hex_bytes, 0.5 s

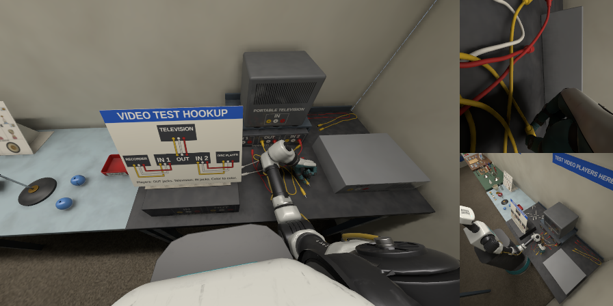R 352 641 325, 33 75 -58, 87 0 50, 0, tips 15 38 124, 17 59 126, 7 44 69, -10 40 61, -20 39 55. Base. Head -9 52. Camera 661, 0 80 60, 100 0 0

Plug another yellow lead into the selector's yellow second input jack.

7C287B6A055F8354E8FFF7F37B081F7EA8568288018027CF8018067DD7F88097F1800800800800800
